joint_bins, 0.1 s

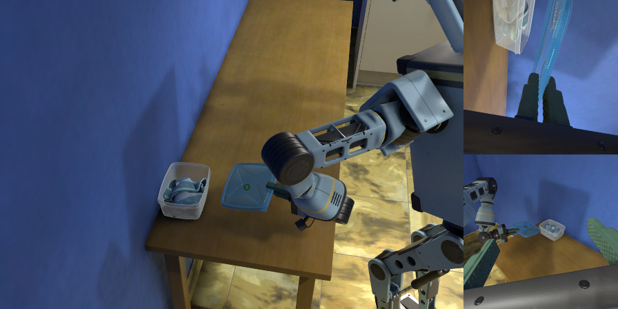R joints 91 29 -28 101 -64 71 -35, 466 -56 551, -6 98 -17, 98 9 18, 110. L joints -36 100 -31 136 -58 -108 58, 263 501 158, 89 45 -10, 7 7 99, 7. Torso joints 444. Camera -564 1150 1219, 63 -40 -66, -54 -84 -2

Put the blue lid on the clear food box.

128 128 128 128 128 128 128 255 135 132 129 125 137 136 131 0 128
